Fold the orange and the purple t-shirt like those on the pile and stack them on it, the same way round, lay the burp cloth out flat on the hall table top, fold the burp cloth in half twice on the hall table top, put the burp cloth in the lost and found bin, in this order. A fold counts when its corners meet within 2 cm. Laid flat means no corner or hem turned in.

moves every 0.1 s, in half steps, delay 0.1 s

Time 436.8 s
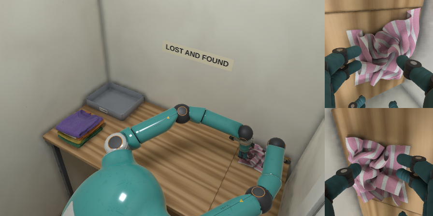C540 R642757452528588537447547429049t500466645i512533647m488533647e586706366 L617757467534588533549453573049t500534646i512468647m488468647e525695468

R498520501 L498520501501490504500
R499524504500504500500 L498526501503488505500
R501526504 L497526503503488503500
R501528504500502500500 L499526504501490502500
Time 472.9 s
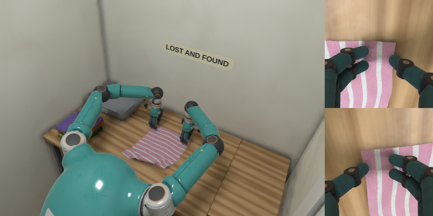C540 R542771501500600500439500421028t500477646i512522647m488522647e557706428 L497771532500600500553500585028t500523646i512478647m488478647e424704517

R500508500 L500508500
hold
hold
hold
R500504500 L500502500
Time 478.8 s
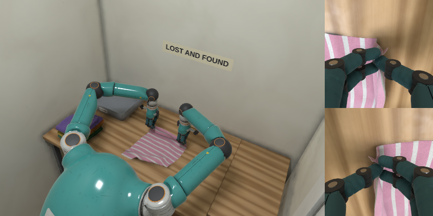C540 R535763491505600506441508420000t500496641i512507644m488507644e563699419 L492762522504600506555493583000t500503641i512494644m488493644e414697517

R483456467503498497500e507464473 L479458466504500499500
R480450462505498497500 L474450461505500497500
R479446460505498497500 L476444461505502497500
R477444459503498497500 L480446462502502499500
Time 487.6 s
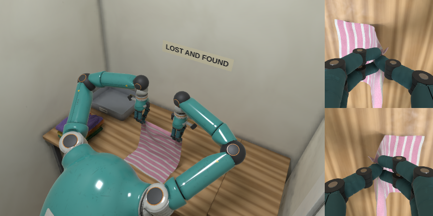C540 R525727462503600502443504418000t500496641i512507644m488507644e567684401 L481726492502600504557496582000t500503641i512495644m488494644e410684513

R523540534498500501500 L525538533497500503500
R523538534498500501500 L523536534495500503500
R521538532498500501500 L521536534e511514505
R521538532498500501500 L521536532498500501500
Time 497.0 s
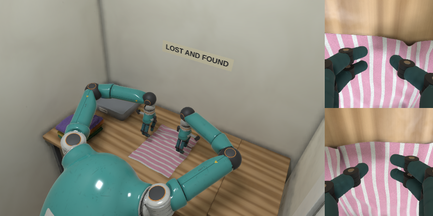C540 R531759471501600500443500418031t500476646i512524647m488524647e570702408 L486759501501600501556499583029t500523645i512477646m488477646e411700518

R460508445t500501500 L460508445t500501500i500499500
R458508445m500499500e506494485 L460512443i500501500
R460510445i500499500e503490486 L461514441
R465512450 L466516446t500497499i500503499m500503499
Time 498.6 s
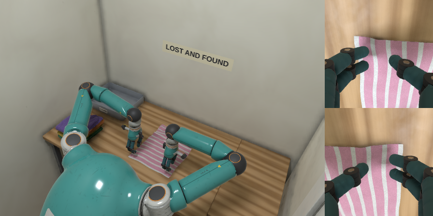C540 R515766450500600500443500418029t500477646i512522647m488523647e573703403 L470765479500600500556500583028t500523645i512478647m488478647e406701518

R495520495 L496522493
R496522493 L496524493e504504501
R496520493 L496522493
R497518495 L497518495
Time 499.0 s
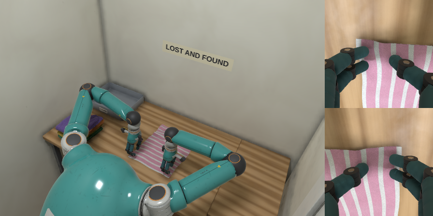C540 R514770448500600499443500418029t500477646i512522647m488523647e573705403 L469770477500600501556499583028t500523645i512478647m488478647e407702519

R499516498 L499516496
R499510498 L500510498
L500504498
R500502500
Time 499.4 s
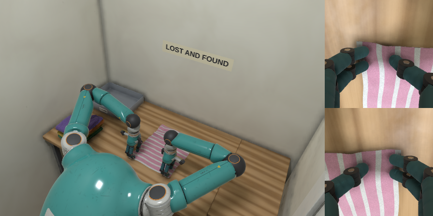C540 R513773448500600499443500418029t500477646i512522647m488523647e573706404 L468773477500600500557500582028t500523645i512478647m488478647e407703519

hold
R500500500
hold
R500500500 L500502500
R500502500
L500502500
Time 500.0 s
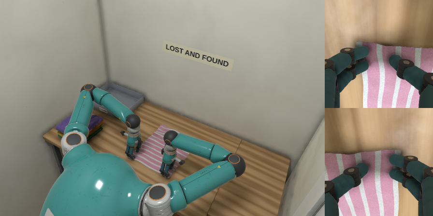C540 R513773448500600500443500418029t500477646i512522647m488523647e573706404 L468773476500600500556500583028t500523645i512478647m488478647e408704519

R500504500 L500502500
L500504500
R500502500
Li500499500
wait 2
L500502500
R499502498 L499502498
R495502495m500499500 L497502497i500499501
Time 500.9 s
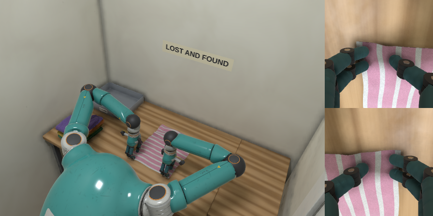C540 R513774447500600499443500418029t500477646i512522647m488522647e573707404 L468773476500600500557500583028t500523645i512478646m488478646e408704519

R494502490 L495502495
R494502490 L494502492i500498501
R493502488 L492502492
R493502488i500501500 L492502492m500498501
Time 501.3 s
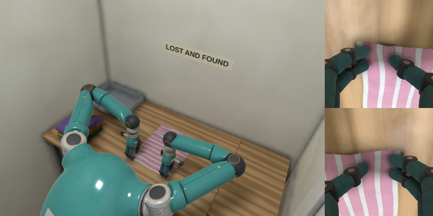C540 R512774446500600500443500418028t500477646i512522647m488521646e573707404 L467773475500600500556500583028t500523645i512479646m488478646e407704519

R493502488m500501500 L492502490
R491502487 L492502490
R491502486500500500500 L494502490i500497501
R491502486 L494502490
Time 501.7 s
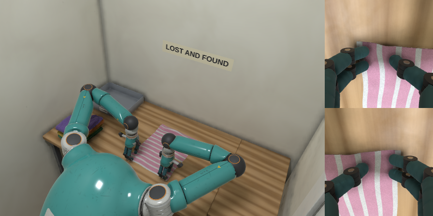C540 R510774443500600500443500418028t500477646i512522647m488522646e573706404 L466773473500600500556500583028t500523645i512478647m488478647e407704519

R493502488i500501500 L492502490
R493502488500500500500m500501501 L492502490
R491502487 L492502492498500500500
R491502487 L492502492
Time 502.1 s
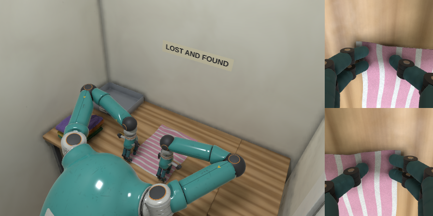C540 R509774440501600500443500418028t500477646i512522646m488521646e573706404 L464773471500600500556500583028t500523645i512478647m488478647e407703519

R493502488m500502501 L494502492
R494502490 L496502493
R496502493 L495502495
Rm500503500 Lm500499500
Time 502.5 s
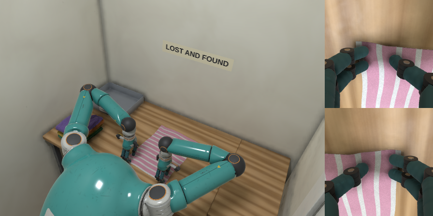C540 R507774438500600500443500418028t500477646i512522646m488521647e573706404 L463773470500600500556500583029t500523645i512478647m488478647e407703519

L499502498
Li500498500
hold
Rm500502501
R500500500 L500500500
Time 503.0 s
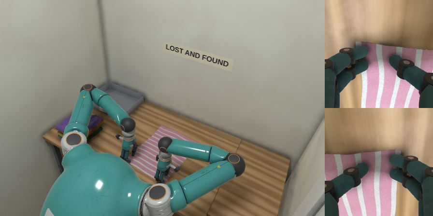C540 R507774438500600500443500418029t500477646i512522646m488523647e573706404 L463773469500600500556500583029t500523645i512477647m488477647e407704519

R500496500 L500496500
R500490500 L500490500
R500484500m500499500 L500484498i500501500m500501500
R500480500 L500478498
R500476500m500498499 L500474500
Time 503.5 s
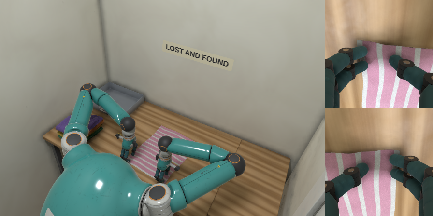C540 R507771438500600500443500418029t500477646i512523646m488524647e573704404 L463770469500600500556500583029t500523645i512476647m488477647e407702519

R500476500 L500476500501500502500i500501500
R500478500502498500500 L500480500
R502482500 L502484500
R500488500500500500500 L500490500
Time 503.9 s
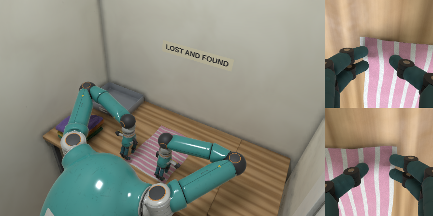C540 R507766438500600501444501417029t500477646i512523646m488522646e573702402 L463765469499600500556500583028t500523645i512478647m488478647e407699518

R500492500 L500494500
L500498500
hold
hold
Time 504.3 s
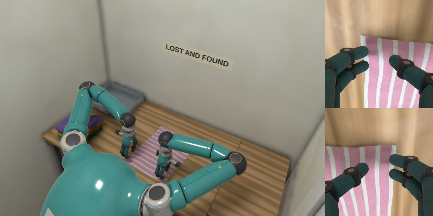C540 R507765438500600501444501417029t500477646i512523646m488522646e573701402 L463764469499600500556500583028t500523645i512478647m488478647e407699518

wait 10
R498504500t500501500i500499500m500499500 L498502500t500499500i500501500
R497506497500502500500t500502500i500498500m500498500 L495506497t500499500
R496512493500504500500t500505498i500497499m500497499 L495510497500498500500t500496499i500503499m500504499
R496516491500504500500t500502500i500497500m500498500 L495514497t500498500i500503500m500503500
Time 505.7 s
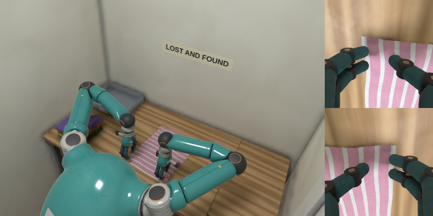C540 R506766437500600501442501418025t500479645i512521646m488520646e573702403 L462766469499600500556500583026t500522645i512479646m488479647e407699518

R498520493498504500500t500505498i500496499m500496499 L495518497500498498500t500494499i500505499m500505499
R499522498t500500501i500499501m500499501 L497520497t500500501i500501500m500501500
R498524500500502500500t500504499i500497499m500497499 L500520498
R499522498t500498501i500501501m500501501 L502520499
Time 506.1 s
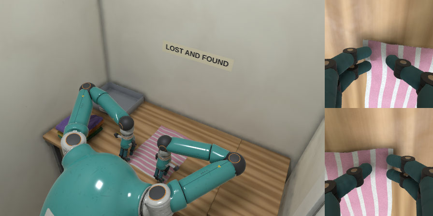C540 R506770436501600500441500419020t500481645i512519646m488518646e573704404 L461769468500600501555499583020t500519645i512482646m488482646e406701519

R498516500 L502516500t500501500
R500508502 L500510502
R500504500
hold
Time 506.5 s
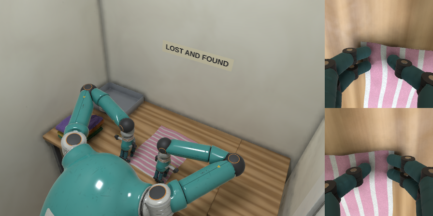C540 R506773436500600500441500420022t500480645i512519647m488519647e573706404 L462772468500600500555500583022t500520646i512481646m488482646e407703519

R500500500 L500500500
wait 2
R500502500 L500502500
R500504500 L500504500
R500506500 L500506500
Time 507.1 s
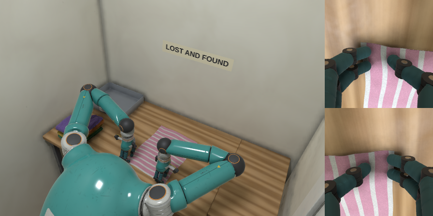C540 R506774436500600500441500420022t500480645i512519647m488519647e573707404 L462773468500600500555500583022t500520646i512481646m488482646e407704519

R500506500 L500506500
R500506500 L500506500
L500506500
Li500500501m500499501
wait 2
Rt500503500i500498500m500498500 Lt500496499i500502500m500502500
R501504502t500509497i500493498m500493498 L501506502t500489497i500507498m500507498
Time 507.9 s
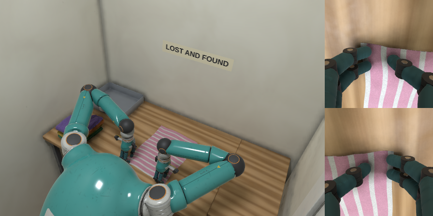C540 R506774436500600500441500420021t500480645i512518646m488518646e573707405 L461773468500600501555499583022t500520645i512482646m488482646e407704519

Rt500515494i500488496m500488496 L501504502t500483494i500512496m500512496
Rt500513495
R500504500t500505499i500495499m500495499 L500502500t500495498i500505499m500505499
Rt500499502i500500501m500500501 L500502500t500501502i500501501m500501501
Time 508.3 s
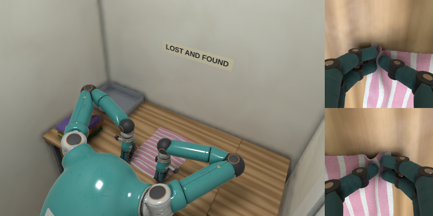C540 R506774436500600500441500420000t500492641i512509643m488509643e573707405 L462774468500600500555500583000t500506641i512491643m488491643e407704519

Rt500497502i500501501m500502501 L500504500t500503502i500499501m500499501
R502504500t500497502i500501501m500502501 L500506500t500503502i500498501m500498501
Rt500497502i500502502m500502502 Lt500504502i500498502m500498502
Rt500497502i500503502m500503502 Li500497502m500497502
R502506500t500497502 Lt500505502
Lt500504502
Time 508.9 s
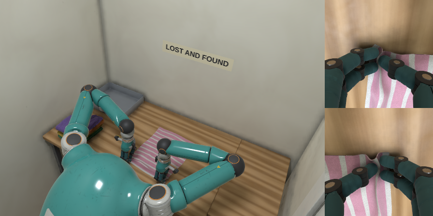C540 R506774436500600500441500420002t500490644i512509645m488509644e573707405 L462774468500600501555499583000t500509643i512492644m488492644e407705519

R500506500t500497501m500503502 L501504502t500504502i500496502m500496502
R502504500t500496501i500504502m500504502 Lt500505502i500495502m500495502
Rt500494502i500505502m500506502 Lt500507502i500494502m500494502
Ri500506502 Lt500507502i500494502m500494502
Rt500495502i500506502m500506502 Lt500507502i500494502m500493502
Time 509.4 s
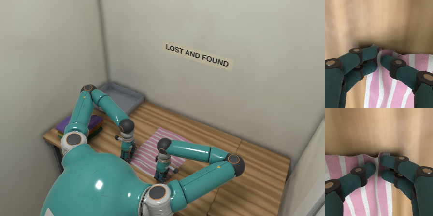C540 R506774437500600500441500420007t500487644i512511645m488511645e573707404 L462773468500600501555499583006t500512644i512489645m488489645e407704519

Ri500506502m500506502 Lt500506502i500494502m500493502
Rt500498501i500503502m500503502 Lt500501501i500499501m500499501
Rm500503501 L500504502t500495499i500503500m500503500
R502506500t500503499i500499500m500499500 Lt500489496i500508497m500508497
Rt500507498i500497499m500497499 Lt500487494i500510496m500510496
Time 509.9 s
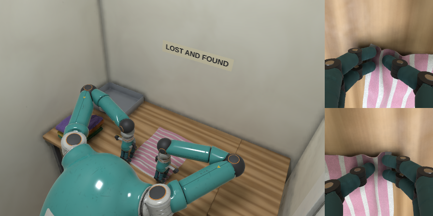C540 R506774437500600500441500420009t500486645i512512646m488512646e573707404 L462773469500600501555499583006t500512644i512489645m488489645e407704519

R502504500t500512495i500492497m500492497 Lt500488494i500510496m500510496
Rt500516492i500488495m500488495 L502502500t500492497i500507498m500507498
R501504502t500512495i500490497m500490497 L502504500t500493497i500505498m500506498
Rt500508496i500493498m500494498 Lt500494498i500505499m500505499
